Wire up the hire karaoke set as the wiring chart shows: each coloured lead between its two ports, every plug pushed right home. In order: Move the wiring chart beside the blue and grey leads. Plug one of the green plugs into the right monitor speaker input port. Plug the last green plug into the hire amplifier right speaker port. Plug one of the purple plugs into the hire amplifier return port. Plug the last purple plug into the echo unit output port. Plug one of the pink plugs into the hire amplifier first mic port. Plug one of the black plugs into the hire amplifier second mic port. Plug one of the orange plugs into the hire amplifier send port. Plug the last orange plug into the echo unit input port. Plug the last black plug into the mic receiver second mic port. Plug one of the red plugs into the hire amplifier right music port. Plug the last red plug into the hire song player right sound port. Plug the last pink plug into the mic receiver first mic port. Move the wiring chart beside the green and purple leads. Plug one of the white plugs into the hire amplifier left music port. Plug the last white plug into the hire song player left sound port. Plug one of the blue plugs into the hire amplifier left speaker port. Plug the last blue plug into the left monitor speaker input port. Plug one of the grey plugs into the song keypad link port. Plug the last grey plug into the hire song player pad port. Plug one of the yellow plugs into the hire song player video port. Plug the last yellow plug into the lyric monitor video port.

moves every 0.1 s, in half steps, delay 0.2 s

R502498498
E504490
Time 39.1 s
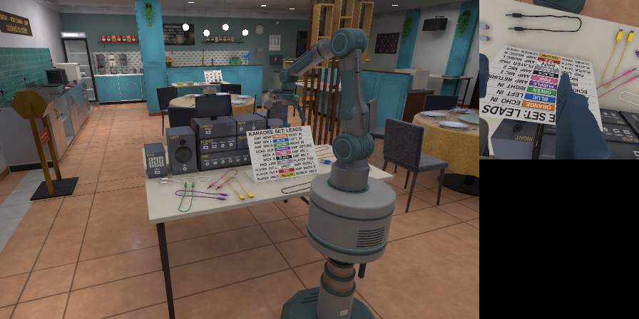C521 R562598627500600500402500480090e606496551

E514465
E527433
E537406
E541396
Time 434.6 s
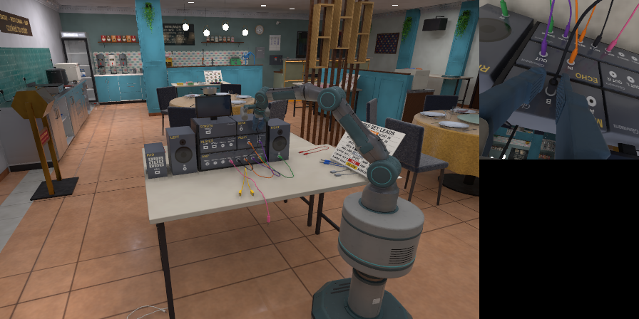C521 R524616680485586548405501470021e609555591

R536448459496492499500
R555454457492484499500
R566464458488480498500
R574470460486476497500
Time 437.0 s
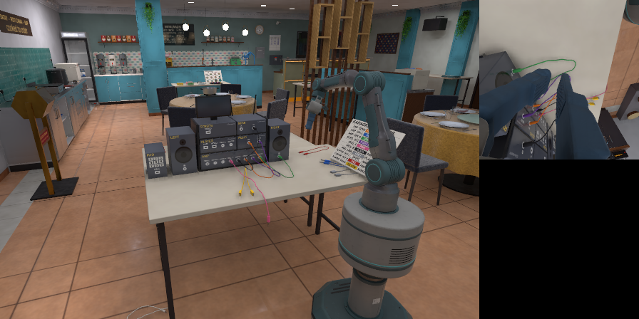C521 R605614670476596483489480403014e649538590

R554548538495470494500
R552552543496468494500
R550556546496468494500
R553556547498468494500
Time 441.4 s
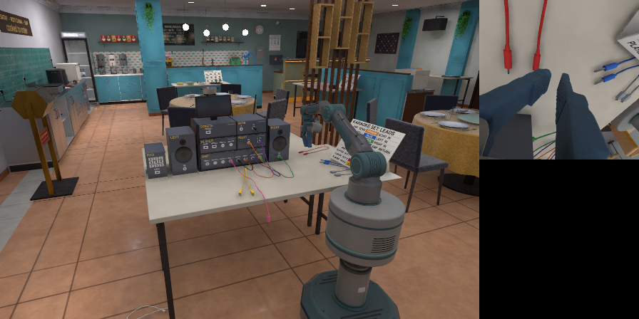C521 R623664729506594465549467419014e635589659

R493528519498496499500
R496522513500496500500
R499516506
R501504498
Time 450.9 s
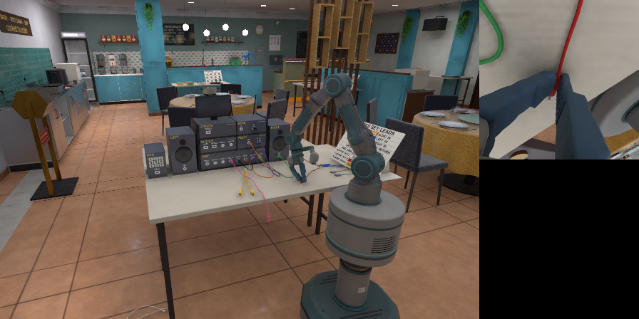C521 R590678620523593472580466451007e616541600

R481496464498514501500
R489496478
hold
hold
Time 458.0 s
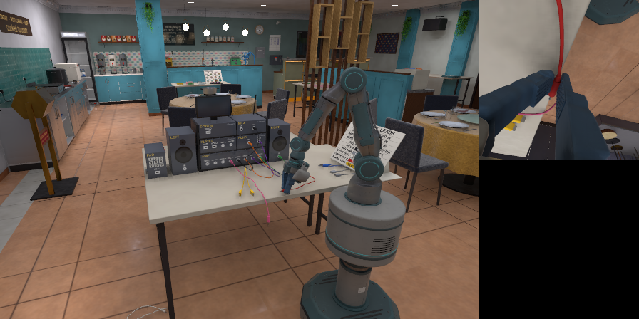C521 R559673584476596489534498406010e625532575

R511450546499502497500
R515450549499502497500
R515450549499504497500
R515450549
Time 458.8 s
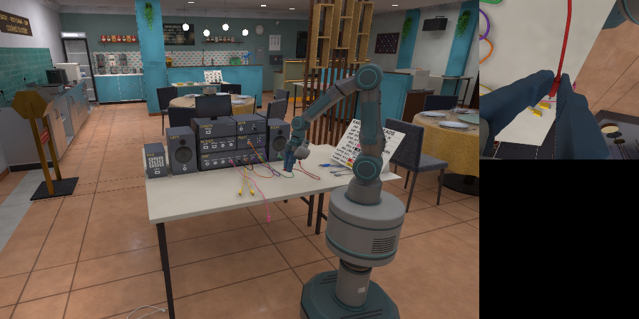C521 R564652604478597488531495405010e641529573

R523446547502510501500
R523446547502512500500
R523446544504512501500
R520444543504512501500
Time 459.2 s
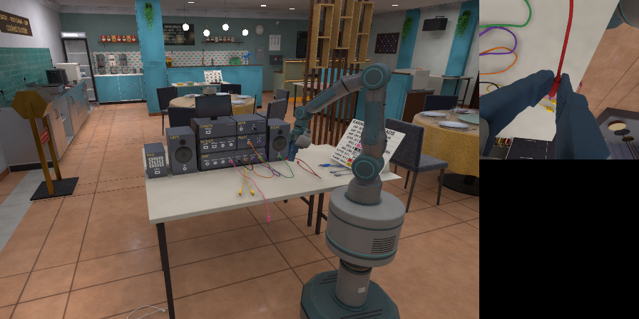C521 R568640614476597490524496403010e647529570

R521442542502512500500
R521444542502512500500
R524446544502512500500
R525444543502512500500
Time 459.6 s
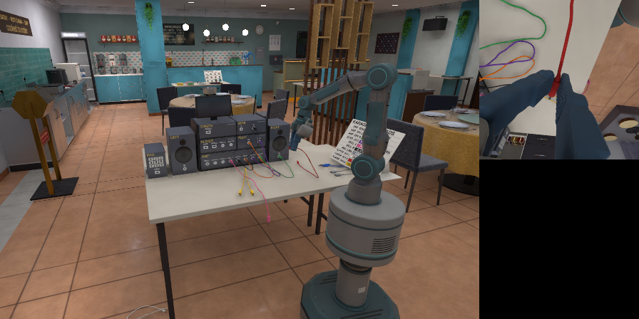C521 R573629623475597493515497401010e651529567

R526444541502510502500
R525442538504510502500
R524442540504512500500
R524440541502512500500
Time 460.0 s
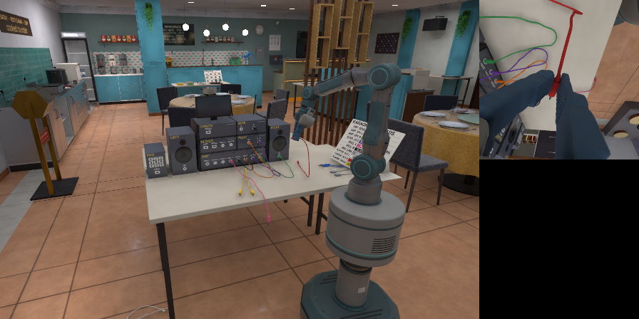C521 R578618633473596496507498400010e653529565

R523444543502514500500
R522446542504516502500
R519444542506516502500
R518440541508518504500
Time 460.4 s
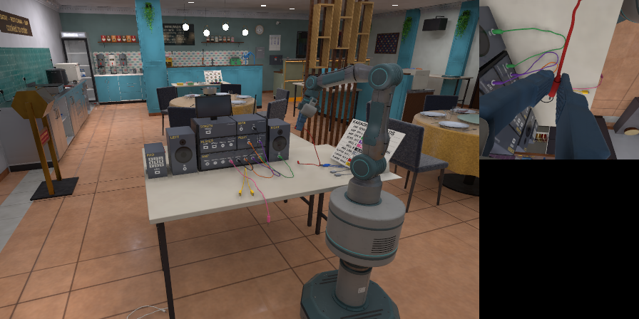C521 R582606642472596500498500400010e653529564

R519440541508520503500
R520440542508520503500
R520440544508520503500
R520440545509520503500
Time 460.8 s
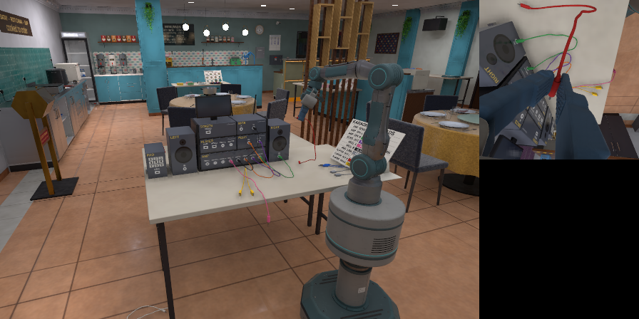C521 R586594651471595508485504401010e653529564

R519440547509520502500
R521440547509520502500
R520440544509518502500
R520440540509518502500
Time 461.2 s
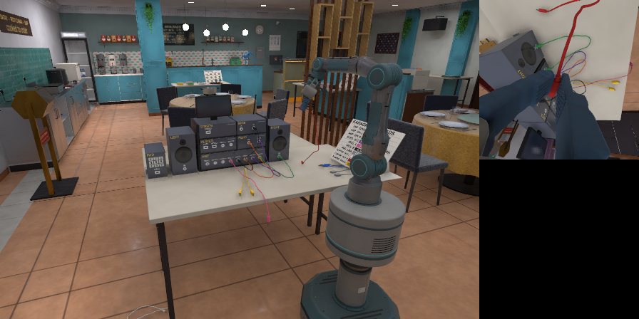C521 R590581661471594518470509405010e652529565

R517438533508520504500
R513434525508520504500
R512432515507518502500
R510430509505516502500
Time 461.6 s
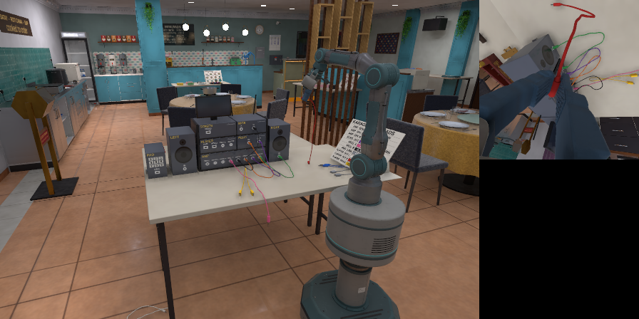C521 R594569670472592527457513411010e651529568

R508426503505516502500
R508424503505516502500
R507428501505516502500
R507440501503514501500
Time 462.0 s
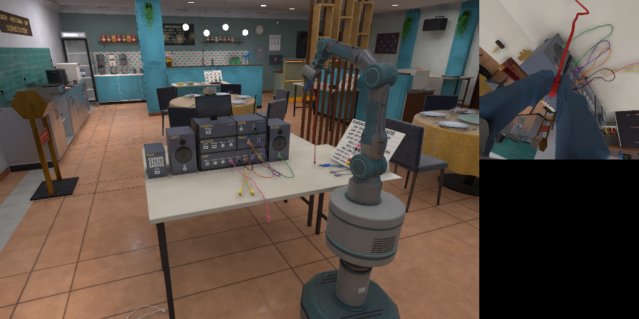C521 R596554672474591534446516417010e650529570

R504456500503510501500
R503468498503506501500
R502482496
hold
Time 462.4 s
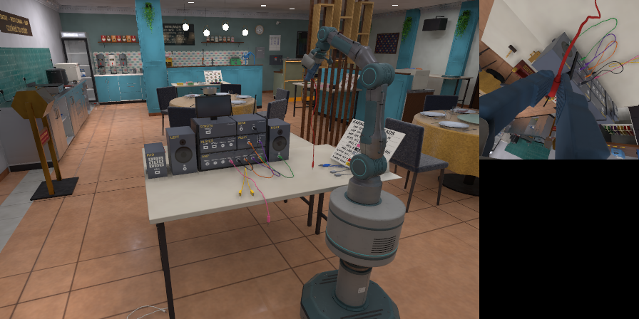C521 R597542673477589539438517424010e649529573

R502498499
hold
hold
hold
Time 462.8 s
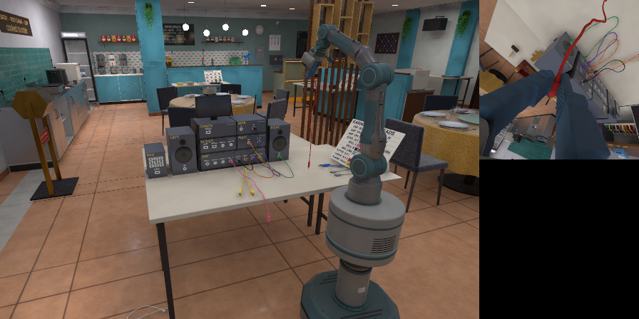C521 R597540673477589539437517424010e648529574

hold
hold
hold
hold
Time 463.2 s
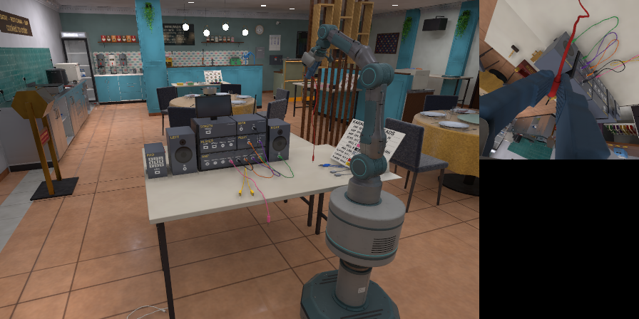C521 R597540673477589539437517424010e648529574

hold
hold
hold
hold
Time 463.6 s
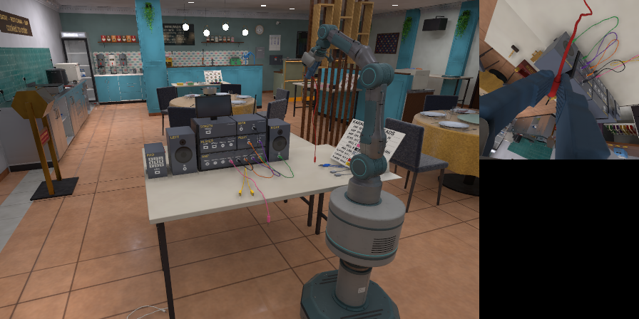C521 R597540673477589539437517424010e648529574

hold
hold
hold
hold
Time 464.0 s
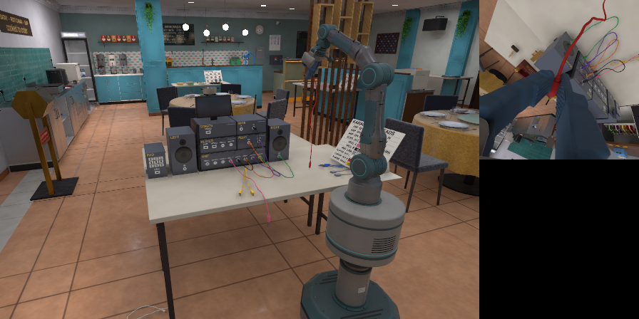C521 R597540673477589539437517424010e648529574

hold
hold
hold
hold
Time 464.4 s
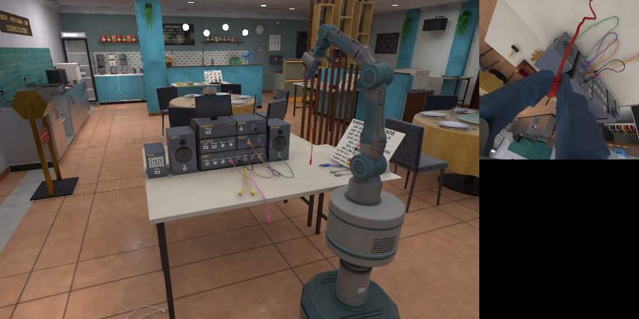C521 R597540673477589539437517424010e648529574

hold
hold
hold
hold
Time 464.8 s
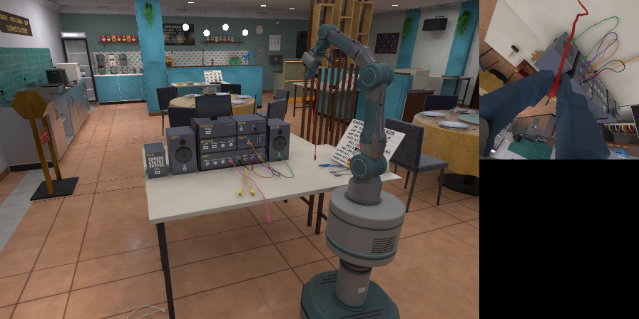C521 R597540673477589539437517424010e648529574

hold
hold
hold
hold
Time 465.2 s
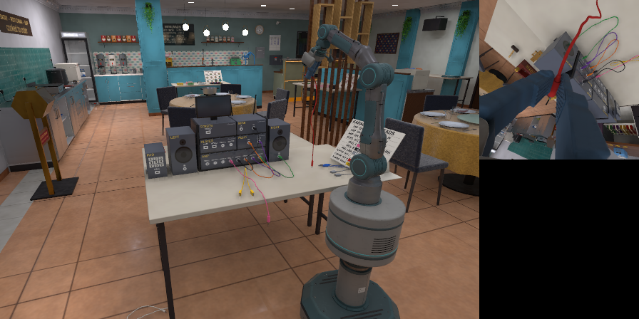C521 R597540673477589539437517424010e648529574

hold
hold
hold
hold
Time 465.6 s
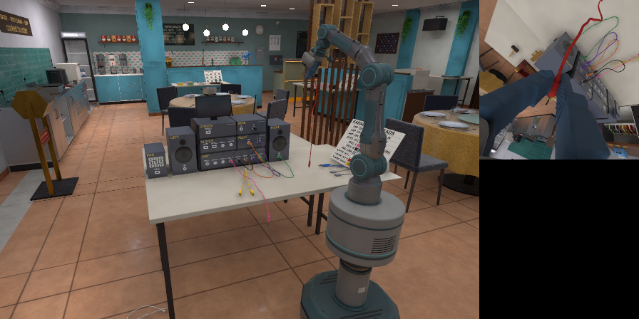C521 R597540673477589539437517424010e648529574

hold
hold
hold
hold
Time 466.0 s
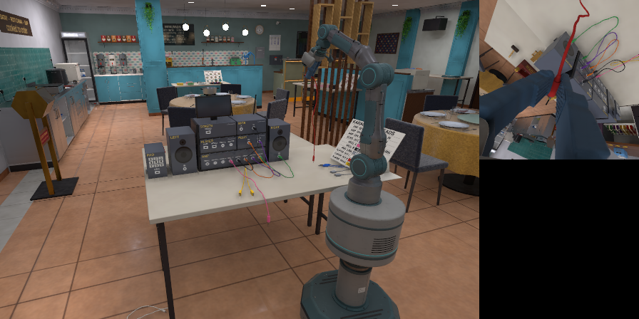C521 R597540673477589539437517424010e648529574

hold
hold
hold
hold
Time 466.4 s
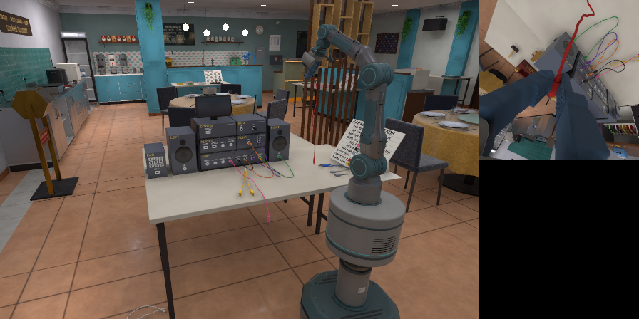C521 R597540673477589539437517424010e648529574

hold
hold
hold
hold
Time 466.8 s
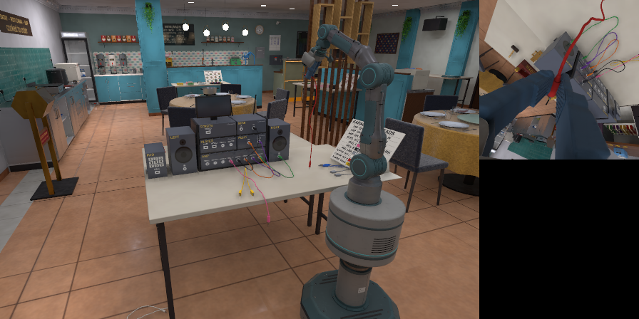C521 R597540673477589539437517424010e648529574

hold
hold
hold
B498503500
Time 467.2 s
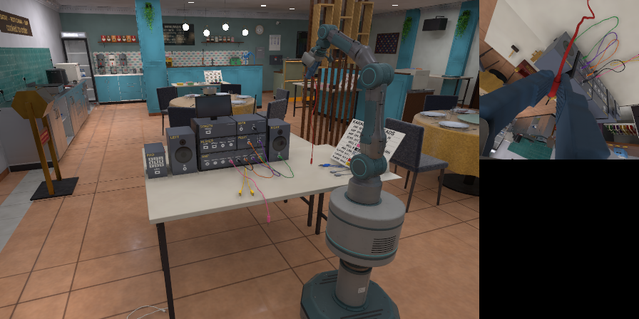C521 R597540673477589539437517424010e648529574

B492512500
B484526500
B476538500
B472544499
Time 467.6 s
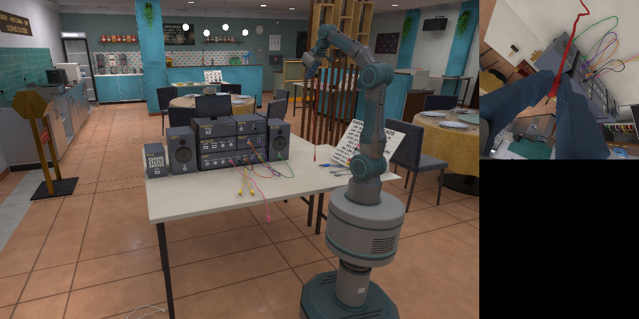C521 R597540672477589539437517424010e647529572

B472544499
B475539500
B481529500
B490515500
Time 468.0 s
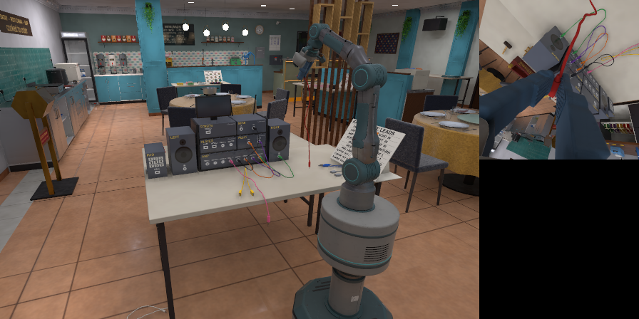C521 R581540657478589540437518424010e632529558

hold
hold
hold
hold
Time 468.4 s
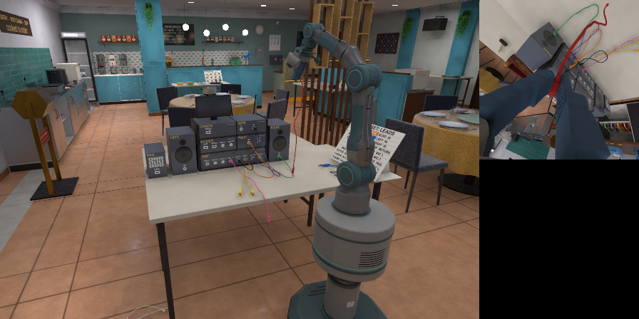C521 R575540651478589540437518425010e626529552

hold
hold
hold
hold
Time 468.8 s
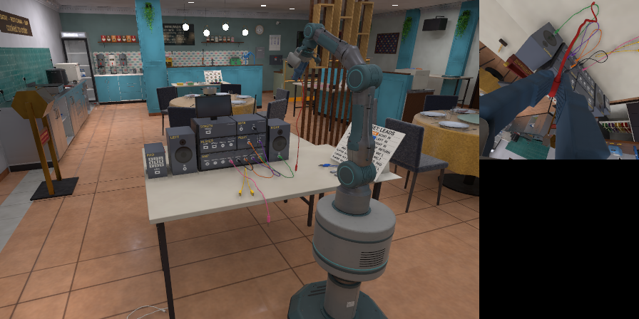C521 R575540651477589539437518424010e626529552

hold
hold
hold
hold
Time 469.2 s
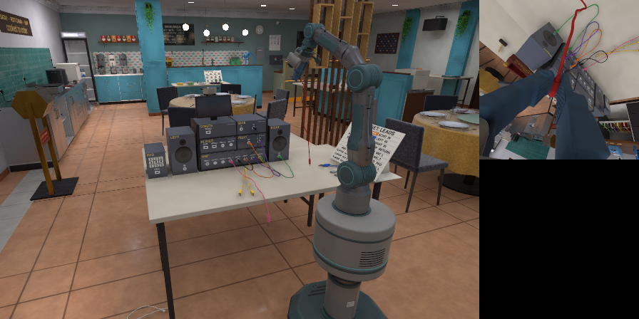C521 R575540651477589539437517424010e626529552

hold
hold
hold
hold
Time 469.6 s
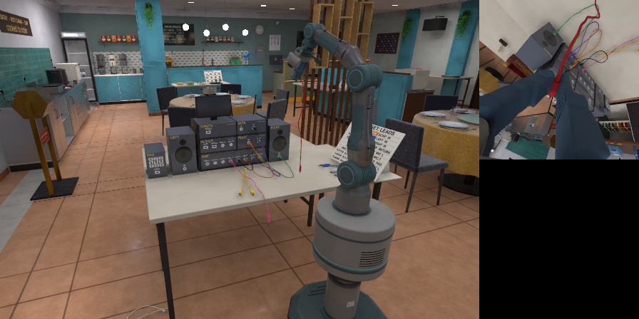C521 R575540651477589539437517424010e626529552

R495496484498502501500
R485496469
R478492452497504502500
R474490443492506503500
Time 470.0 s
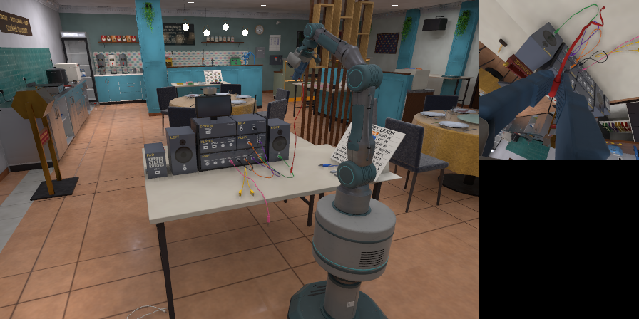C521 R574540650477589539436517425010e626529551

R473492439491506504500
R473494438492504503500
R476492435492504503500
R476490437492506503500
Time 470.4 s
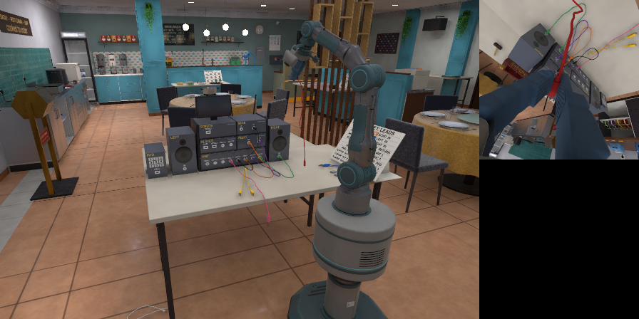C521 R569539640477590537433513427010e627529548

R475492438493506503500
R474494435493506504500
R473494436493504504500
R470494441493504504500
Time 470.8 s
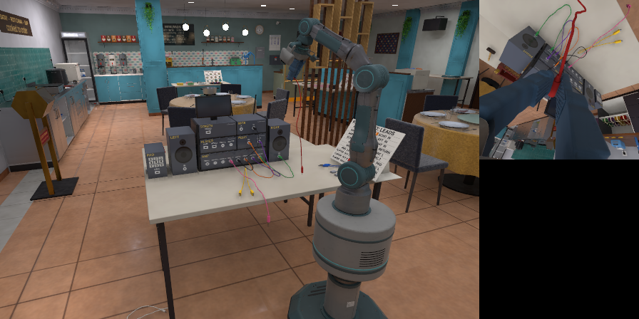C521 R563538627477591533430508429010e630529544

R466496444493504504500
R462498444493504504500
R460500447493504504500
R459500450493504504500
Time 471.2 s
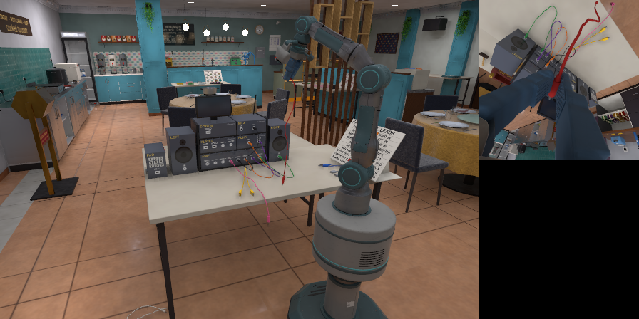C521 R557537614476592530427504432010e631529543

R458500451492502506500
R460500451492502506500
R458500450493504505500
R457500448495504503500
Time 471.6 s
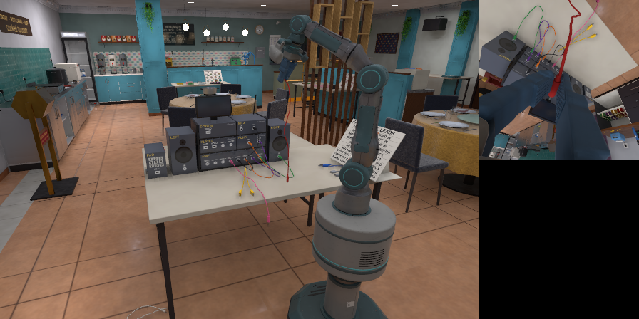C521 R548538604475593527425499434010e631529544

R458500447493504505500
R463502447493504505500
R462502448494504505500
R459504447495504504500
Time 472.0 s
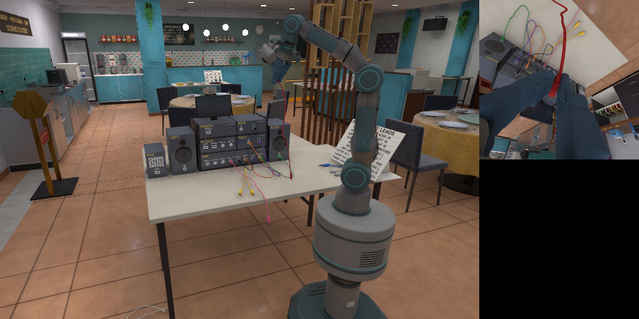C521 R538538594473593524423494437010e628529546

R453506452495504504500
R451510458493506503500
R450512459493506503500
R451512458493508503500
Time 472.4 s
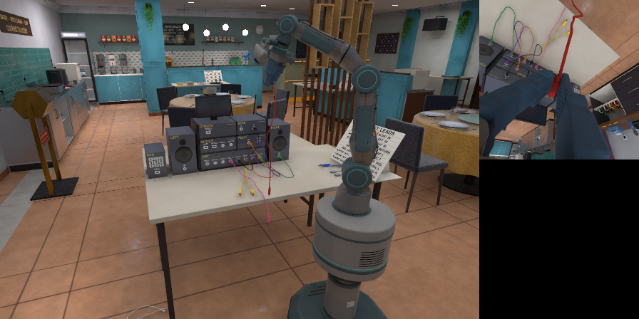C521 R529539583472593522421490440010e624529547

R453514459495508504500
R452516460495506504500
R455520463494506503500
R457524467495508502500
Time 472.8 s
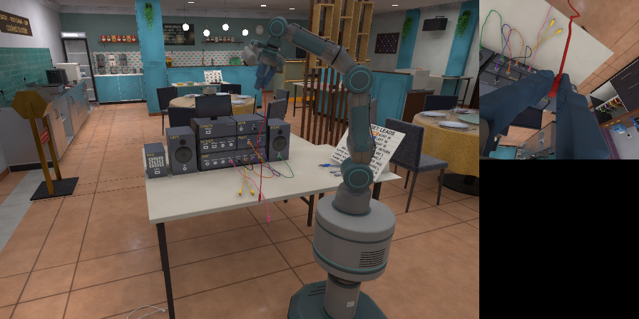C521 R518543575471594519418486445010e617529547

R466532475497508501500
R477540484498508499500
R492548494499508497500
R499556502499508497500
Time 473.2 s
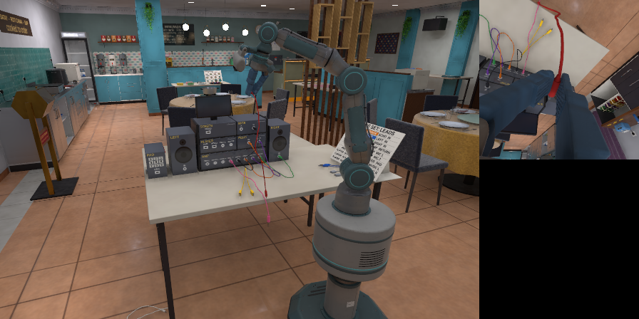C521 R508549569472594518415484450010e610530547

R504562506502508496500
R506562507502508496500
R503562508502508494500
R504558512502508494500
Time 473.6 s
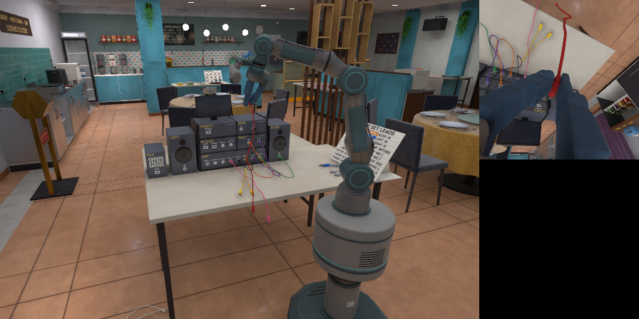C521 R507561569475595519412486455010e612530547

R499556519501506496500
R499552525501506496500
R496550533501504496500
R494546538501504496500
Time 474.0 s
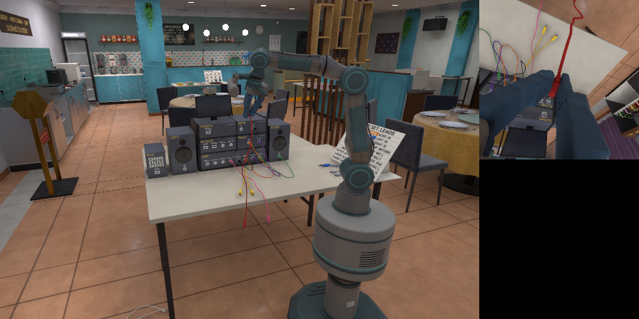C521 R507574572479595522409490460010e612530547

R493544542501502496500
R491542541502502494500
R489542541504502495500
R489542541503504497500
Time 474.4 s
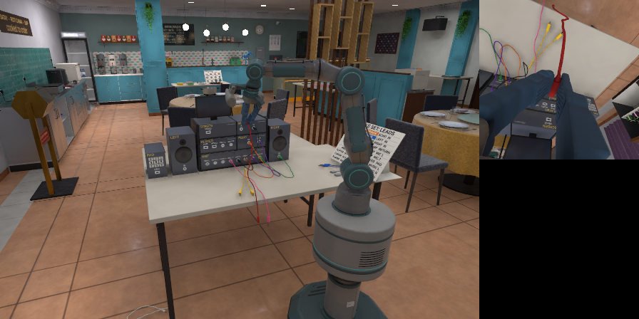C521 R505585580483596523408493462010e609531549

R491542541503504497500
R491542541501502496500
R491542542501502496500
R490544543503502497500
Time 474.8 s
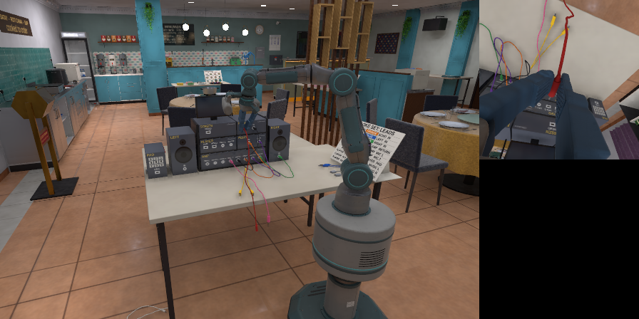C521 R502594589487596525407497464010e603532551

R490544543
R489544543503502499500
R489542541
R487542542500500500500
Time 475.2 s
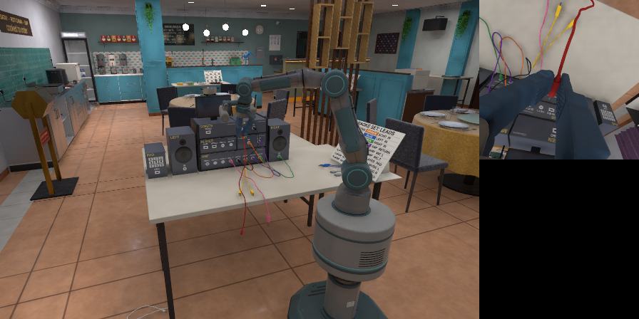C521 R499604598490596526406499465010e597534555

R487544542
R487544542
R485542541
R486536538
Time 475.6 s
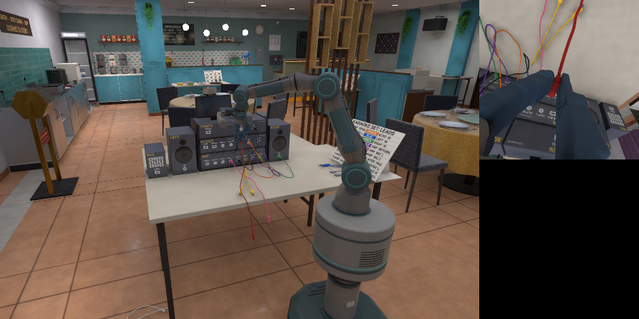C521 R496614608491596526406500466010e591537559

R492522523
hold
hold
hold
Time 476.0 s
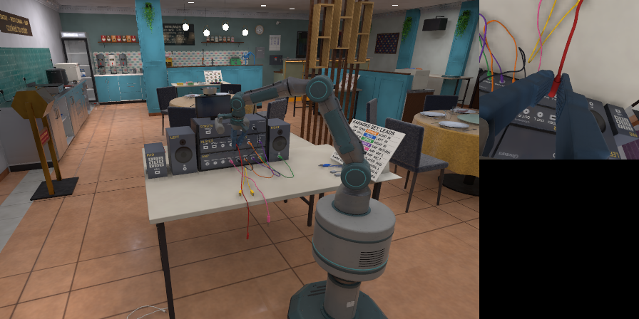C521 R493622615491596526406500466010e585540563

hold
hold
R494516517
R487534536
